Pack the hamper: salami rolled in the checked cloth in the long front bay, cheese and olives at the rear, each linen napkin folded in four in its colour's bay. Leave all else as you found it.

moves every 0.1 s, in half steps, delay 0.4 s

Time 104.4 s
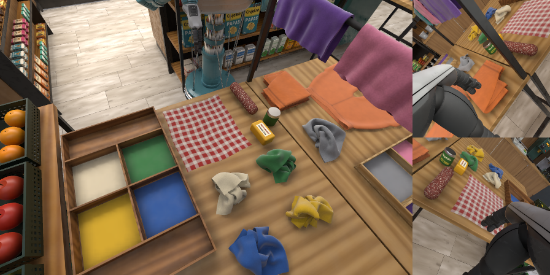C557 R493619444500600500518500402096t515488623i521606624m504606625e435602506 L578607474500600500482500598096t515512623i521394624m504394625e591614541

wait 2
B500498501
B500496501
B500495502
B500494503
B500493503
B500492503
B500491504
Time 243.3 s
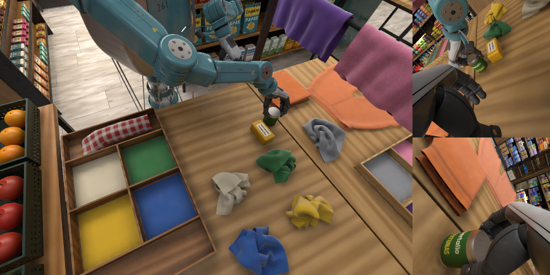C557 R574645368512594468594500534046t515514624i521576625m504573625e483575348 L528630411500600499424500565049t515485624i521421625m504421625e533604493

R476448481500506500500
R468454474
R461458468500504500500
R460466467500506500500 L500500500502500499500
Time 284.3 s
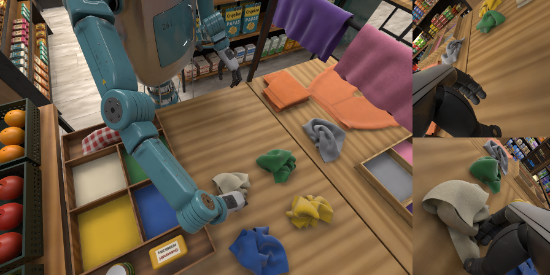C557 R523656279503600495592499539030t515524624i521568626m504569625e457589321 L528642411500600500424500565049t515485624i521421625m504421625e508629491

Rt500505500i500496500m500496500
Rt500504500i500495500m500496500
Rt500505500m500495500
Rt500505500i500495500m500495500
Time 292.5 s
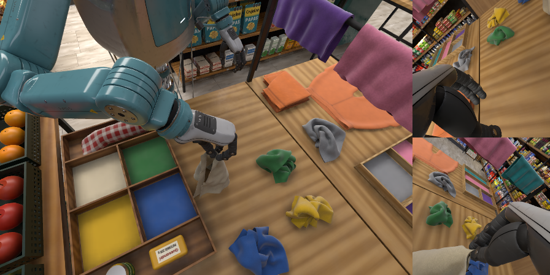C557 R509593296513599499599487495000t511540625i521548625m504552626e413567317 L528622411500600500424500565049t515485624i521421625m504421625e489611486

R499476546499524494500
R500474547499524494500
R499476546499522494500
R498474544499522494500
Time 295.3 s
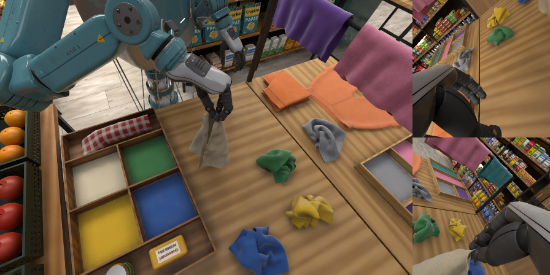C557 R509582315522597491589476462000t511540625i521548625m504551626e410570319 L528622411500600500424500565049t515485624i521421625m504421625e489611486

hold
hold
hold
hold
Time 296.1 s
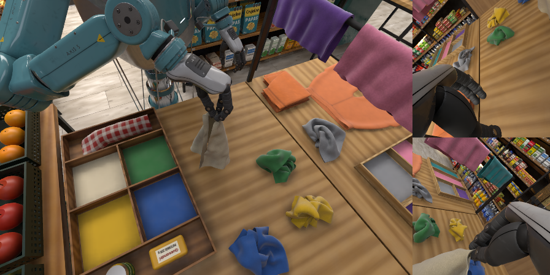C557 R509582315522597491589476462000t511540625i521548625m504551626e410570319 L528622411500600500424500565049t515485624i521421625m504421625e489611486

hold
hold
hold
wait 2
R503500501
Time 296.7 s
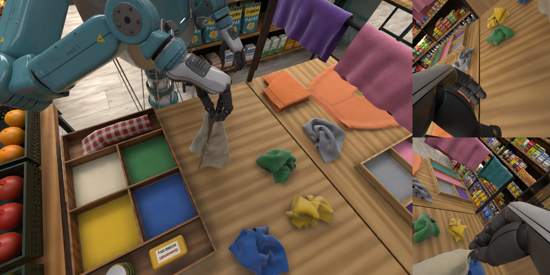C557 R509582315522597491589476462000t511540625i521548625m504551626e410570319 L528622411500600500424500565049t515485624i521421625m504421625e489611486

R505500502 L501500502 B499500498
R508498503 L504500503500498500500 B499500496
R510498502500498500500 L505500504 B499501495
R514500502 L505500506500496500500 B498501494
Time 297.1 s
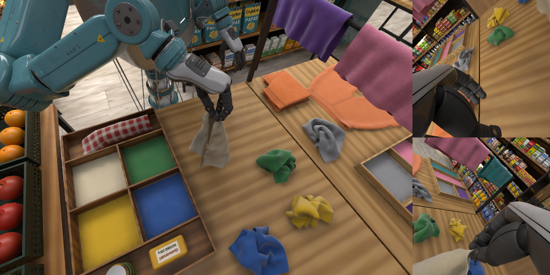C557 R509582315522597491589476462000t511540625i521548625m504551626e410570319 L528622411500600500424500565049t515485624i521421625m504421625e489611486

R520502503500496500500 L508500507500496500500 B498501492
R521498505 L508500507500496500500 B497501490
R525500505500496500500 L508500507500496500500 B497501489
R528500506500494500500 L509500509500494500500 B496501488
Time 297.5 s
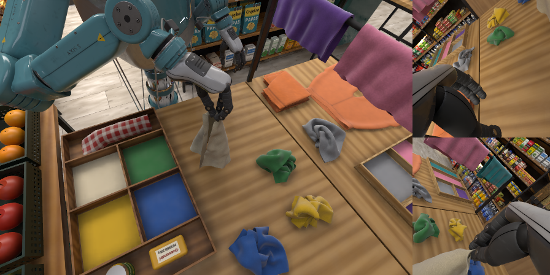C557 R509582315522597491589477461000t511540625i521548625m504551626e411571320 L528622411500600500424500565049t515485624i521421625m504421625e489611486

R531500507500494500500 L512500510500494500500 B496501486
R531500508499494498500 L513500511500494500500 B496501485
R536500508499494498500 L514500513500494500500 B496501484
R539500509500492500500 L515500512500492500500 B495501483
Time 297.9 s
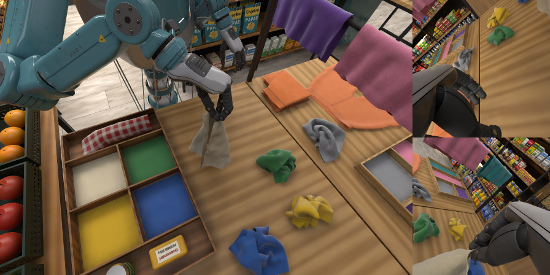C557 R509582315522597491589477461000t511540625i521548625m504551626e411572322 L528622411500600500424500565049t515485624i521421625m504421625e490611486

R540498508500492500500 L516500514500492500500 B495502482
R543500509500492500500 L515500517500492500500 B495502481
R546500510500492500500 L517500516500492500500 B494502480
R546500510500492500500 L519500515502492499500 B494502479
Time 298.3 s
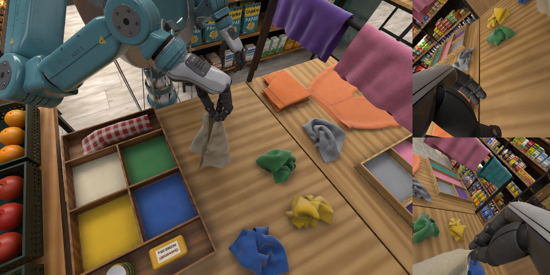C557 R509582315522597491589476461000t511540625i521548625m504551626e411574324 L528622411500600500424500565049t515485624i521421625m504421625e491611486

R547500512499490498500 L517500516502492499500 B494502478
R550500510499490498500 L520500517500490500500 B494502478
R550500510500492500500 L520500517500490500500 B493502478
R551498512500492500500 L518500518500490500500 B493502477
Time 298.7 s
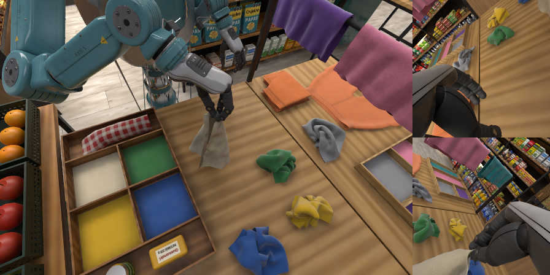C557 R509582315522597491589477461000t511540625i521548625m504551626e412574330 L528622411500600500424500565049t515485624i521421625m504421625e492611487

R552500513500490500500 L519500519500490500500 B493502476
R553500511499490498500 L520500517500490500500 B494502476
R553500511499490498500 L520500517500490500500 B494502476
R553500511500490500500 L520500517500490500500 B493502477
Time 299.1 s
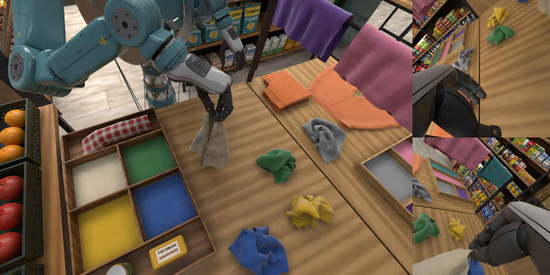C557 R509582315522597491589477461000t511540625i521548625m504551626e412574335 L528622411500600500424500565049t515485624i521421625m504421625e493610487

R552500513500490500500 L521500518500490500500 B493502477
R551498512499490498500 L521500518500490500500 B493502477
R551500512500490500500 L520500517500490500500 B494502477
R551500512500492500500 L518500518500492500500 B494502477
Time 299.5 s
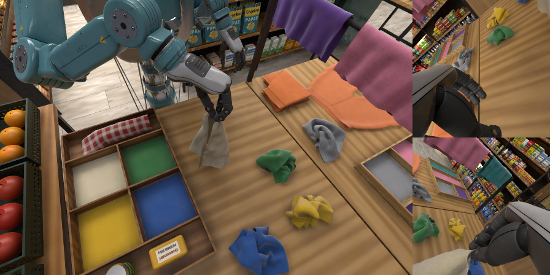C557 R509582315522597491589476461000t511540625i521548625m504551626e413573340 L528622410500600500424500565049t515485624i521421625m504421625e495610487

R550500510500492500500 L518500518500492500500 B494502477
R548500511499492498500 L517500516500490500500 B494502478
R546498510499492498500 L517500516500490500500 B494502479
R543500509500492500500 L519500515500492500500 B494502480
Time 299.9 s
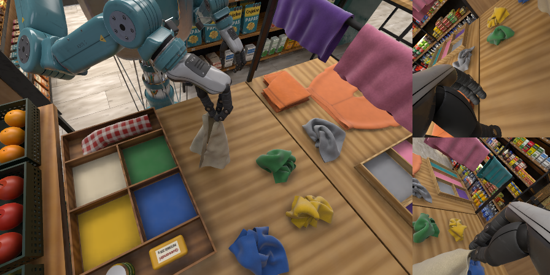C557 R509582315522597491589476461000t511540625i521548625m504551626e413571345 L528622410500600500424500564049t515485624i521421625m504421625e496610488

R543500509500492500500 L516500514500492500500 B494501481
R541500510500492500500 L515500512500492500500 B495501482
R538500507500492500500 L514500513502494499500 B495502483
R535500507499494498500 L514500513502494499500e508498511 B495502484
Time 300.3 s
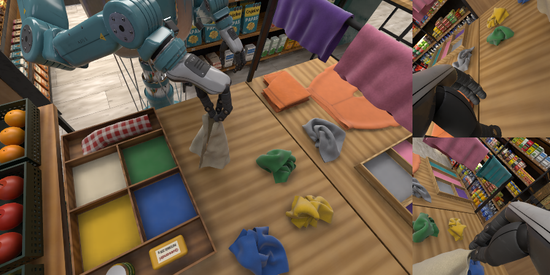C557 R508582315522597491589476461000t511540625i521548625m504551626e414568351 L528622410500600500424500565049t515485624i521421625m504421625e498610488

R533500507499494498500 L513500511500494500500 B496501485
R531498507500494500500 L512500510500494500500 B496501486
R527500504500496500500 L511500508500494500500 B497501488
R525500505498496501500 L511500508 B497501489
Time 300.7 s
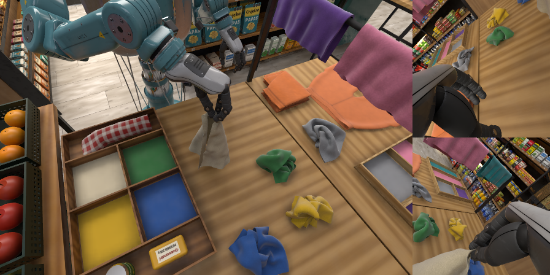C557 R508582315522597491589477461000t511540625i521548625m504551626e414565356 L528622410500600501424500565049t515485624i521421625m504421625e499610489

R523498506498496501500 L508500507500496500500 B497501491
R518500504500496500500 L505500506 B498501492
R513500504 L505500504500498500500 B498500493
R509500500 L505500502500498500500 B498500495
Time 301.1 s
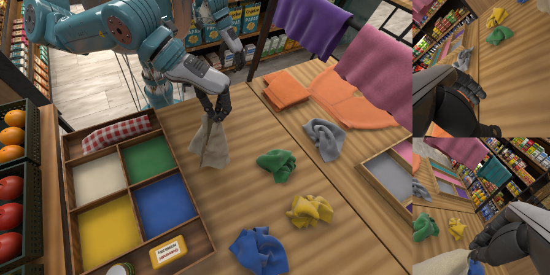C557 R508582315522597491589476461000t511540625i521548625m504551626e415562360 L528622410500600500424500565049t515485624i521421625m504421625e500609489

R507500501 L504500503 B499500497
R505500502500498500500 B500500498
hold
hold
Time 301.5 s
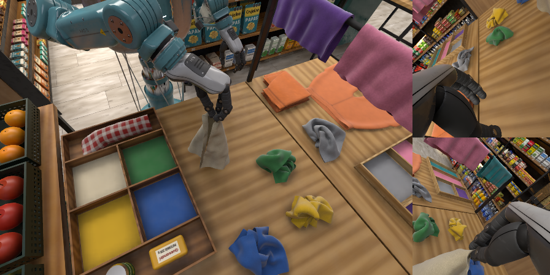C557 R508582315522597491589476461000t511540625i521548625m504551626e416561362 L528622410500600500424500565049t515485624i521421625m504421625e501609489

hold
hold
hold
hold
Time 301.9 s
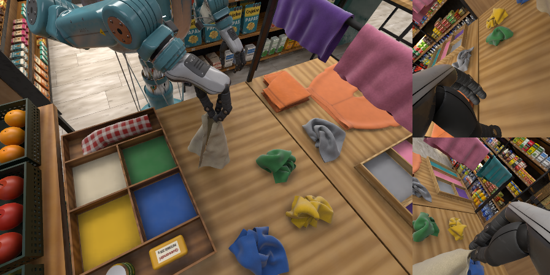C557 R508582315522597491589476461000t511540625i521548625m504551626e416560362 L528622410500600500424500565049t515485624i521421625m504421625e501609489

hold
hold
hold
hold
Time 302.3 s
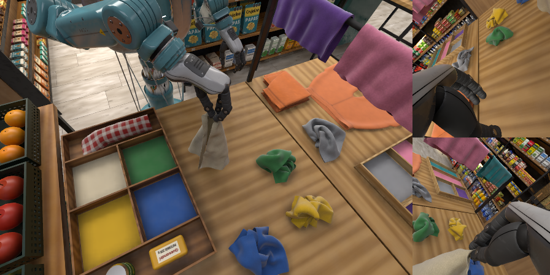C557 R508582315522597491589476461000t511540625i521548625m504551626e416560362 L528622410500600500424500565049t515485624i521421625m504421625e501609489

hold
hold
hold
R498492505499502498500 L499500498497504499500t500503500i500497500m500497500e511498508
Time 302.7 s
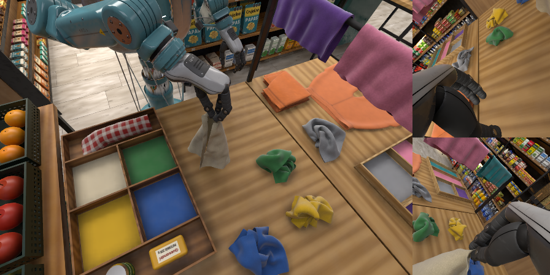C557 R508582315522597491589476461000t511540625i521548625m504551626e416560362 L528622410500600500424500565049t515485624i521421625m504421625e501609489

R496482513498506496500 L496498497497510499500t500506500i500495500m500495500e521496514
R492470524496508493500 L494498497496514497500
R491464530495510491500 L492498493494518497500
R490462532495512491500 L492498493492522497500i500499500
R491464534495512491500 L494498492492522497500
R489466535495512491500 L494498492494520497500
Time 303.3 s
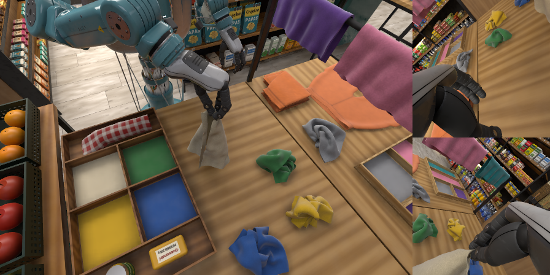C557 R508579317523597489588474459000t511540625i521548625m504551626e413562362 L527622410501600499427501569056t515489624i521418625m504417625e504608491

R489466535495512491500 L492498493494520497500
R489470535494512492500 L492498493493520499500
R490472537494512492500e486506498 L494498492493520499500
R489474540495512491500e483498493 L494498492494522497500
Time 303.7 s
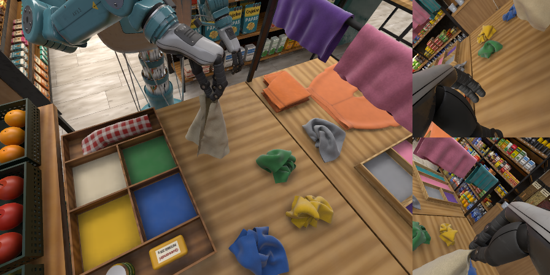C557 R506572323528595484582467454000t511540625i521548625m504551626e410566362 L526622408502600494437506578060t515491624i521416625m504416625e506607495

R489474540495512491500e487500496 L492500493494522497500
R489478540494512492500 L492500493492520497500
R490480541492514493500 L493498495492520497500
R491480543492514493500 L494498492492520497500
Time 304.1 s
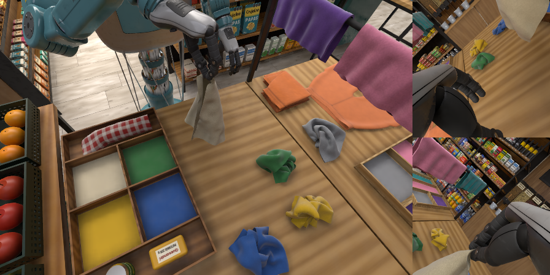C557 R503564331533591476574459447000t511540625i521548625m504551626e407568362 L524621406503599488452512587060t515491624i521416625m504416625e511605500

R489482544491514491500 L494498492494520497500
R489484544491514491500 L494498492494520497500
R488484547492514493500 L492498493494522497500
R489484548492516493500 L495498494492522497500
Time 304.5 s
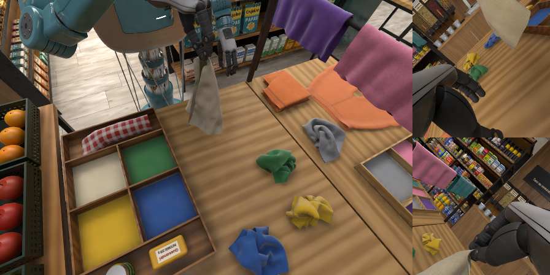C557 R501560339536588469567452443000t511540625i521548625m504551626e406570363 L523621404503599483464517592060t515491624i521416625m504416625e514603503

R489486548492516493500 L495498494493520499500
R489488548492514493500 L494498492495520498500
R488490547492514493500 L492498493494520497500
R491494539495512494500e523498509 L495500494495516498500
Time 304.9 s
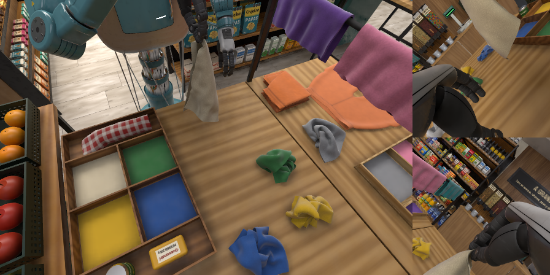C557 R498555349538583458557444440000t511540625i521548625m504551626e410573366 L521620402503597477482523596060t515491624i521416625m504416625e522599506

R493496531496508497500 L496500497496512500500
R497498515497506499500
L499500498
R500500500500500500500 L499500498500500500500
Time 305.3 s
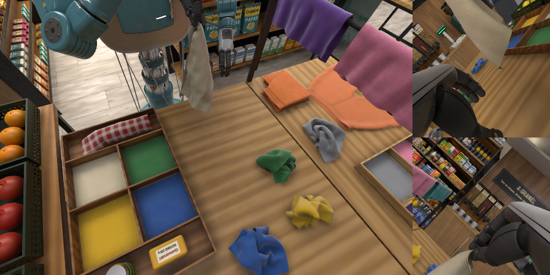C557 R496553359538578449546437438000t511540625i521548625m504551626e415574369 L520620401501596472496528596060t515491624i521416625m504416625e528596507

hold
hold
hold
hold
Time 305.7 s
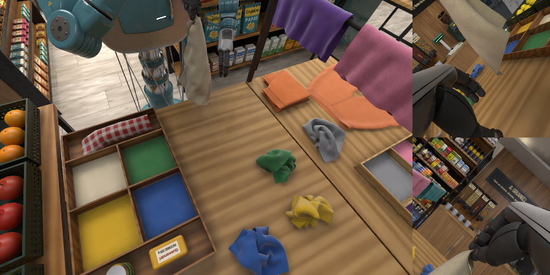C557 R495552362537576447543435437000t511540625i521548625m504551626e417574369 L519620400500596471500529596060t515491624i521416625m504416625e529595507

hold
hold
hold
hold
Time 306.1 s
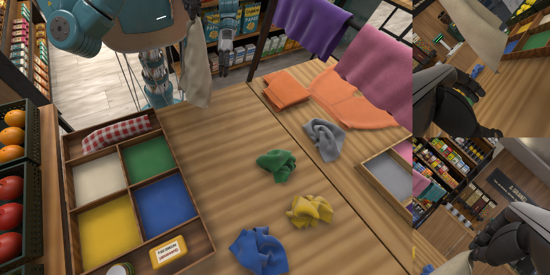C557 R495552362537576447544435437000t511540625i521548625m504551626e417574369 L519620400500596471500529596060t515491624i521416625m504416625e529595507

hold
hold
hold
hold
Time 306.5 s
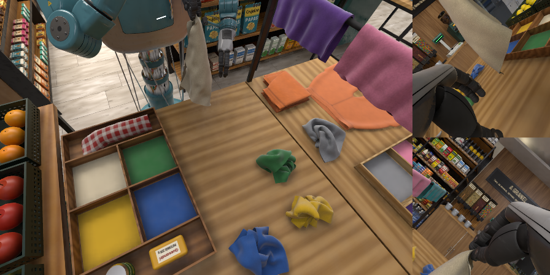C557 R495552362537576447544435437000t511540625i521548625m504551626e417574369 L519620400500596471500529596060t515491624i521416625m504416625e529595507

hold
hold
hold
hold
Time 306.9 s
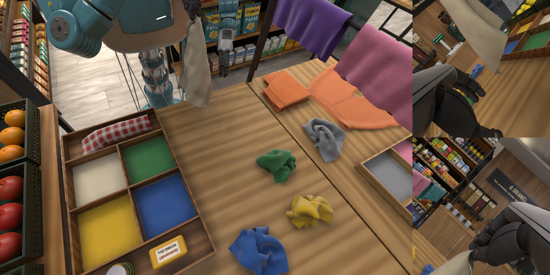C557 R495552362537576447544435437000t511540625i521548625m504551626e417574369 L519620400500596471500529596060t515491624i521416625m504416625e529595507

hold
hold
hold
hold
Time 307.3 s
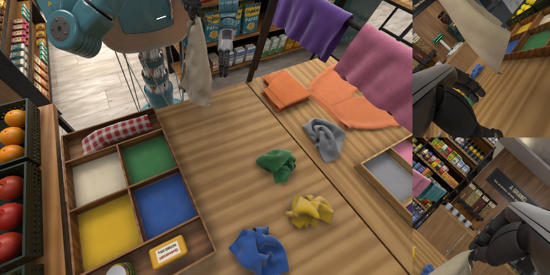C557 R495552362537576447544435437000t511540625i521548625m504551626e417574369 L519620400500596471500529596060t515491624i521416625m504416625e529595507

hold
hold
hold
hold
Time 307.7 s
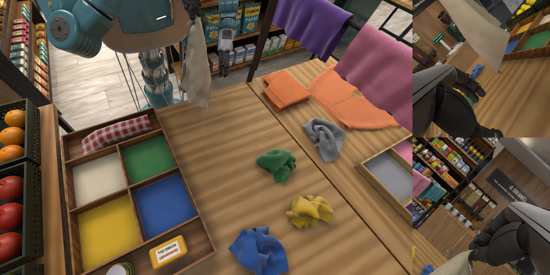C557 R495552362537576447544435437000t511540625i521548625m504551626e417574369 L519620400500596471500529596060t515491624i521416625m504416625e529595507

hold
hold
hold
hold
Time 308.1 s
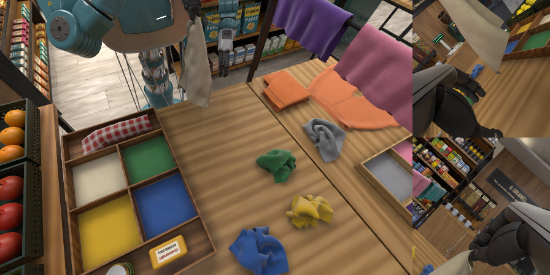C557 R495552362537576447544435437000t511540625i521548625m504551626e417574369 L519620400500596471500529596060t515491624i521416625m504416625e529595507

hold
hold
hold
hold
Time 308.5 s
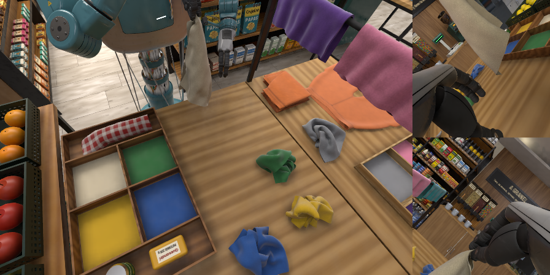C557 R495552362537576447544435437000t511540625i521548625m504551626e417574369 L519620400500596471500529596060t515491624i521416625m504416625e529595507

hold
hold
hold
hold
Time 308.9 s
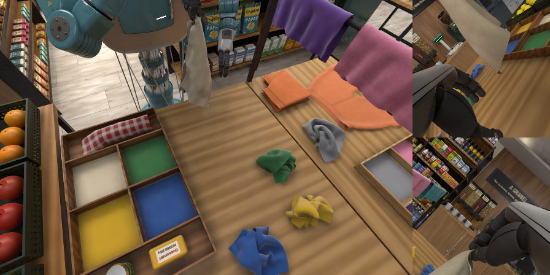C557 R495552362537576447544435437000t511540625i521548625m504551626e417574369 L519620400500596471500529596060t515491624i521416625m504416625e529595507

hold
hold
hold
hold
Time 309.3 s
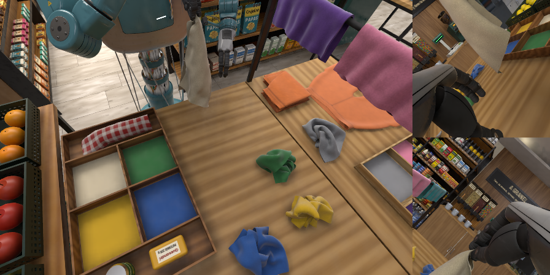C557 R495552362537576447544435437000t511540625i521548625m504551626e417574369 L519620400500596471500529596060t515491624i521416625m504416625e529595507

hold
Re497492495
R501500502e492466475
Re485438458
Re482424453
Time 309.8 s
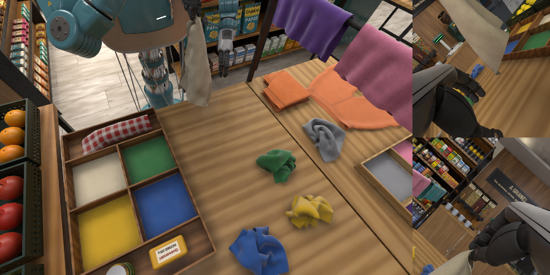C557 R495552362537576447544435437000t511540625i521548625m504551626e417574369 L519620400500596471500529596060t515491624i521416625m504416625e529595507

Re483418459
Re487416466
Re488412472
Re489412479
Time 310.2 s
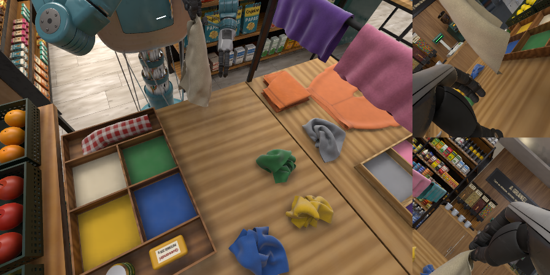C557 R496552362537576447544435438000t511540625i521548625m504551626e414563362 L519620400500596471500529596060t515491624i521416625m504416625e529595507

Re493410486
Re494408492
Re495410498
Re500406509
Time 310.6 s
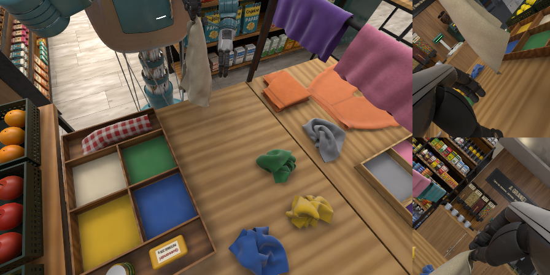C557 R495552362537576447543435438000t511540625i521548625m504551626e412544356 L519620400500596471500529596060t515491624i521416625m504416625e529595507

Re504406516
Re502408521
R500500500e505418527
R499502498504506500500e510456520
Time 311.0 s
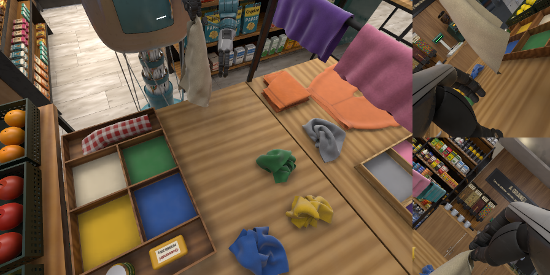C557 R495552362537576447543435438000t511540625i521548625m504551626e411529355 L519620400500596471500529596060t515491624i521416625m504416625e529595507

R499506498507512496500
R497508499511518494500e523502510
R497512499512524494500e529502512
R497512499512526494500e531510511
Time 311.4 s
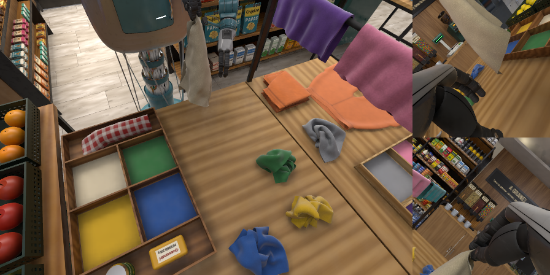C557 R495552362537576447543435437000t511540625i521548625m504551626e412509360 L519620400500596471500529596060t515491624i521416625m504416625e529595507

R496512497512526494500
R495512496511526492500 L500500500
R496514497511526492500
R497512499512526494500e523508510
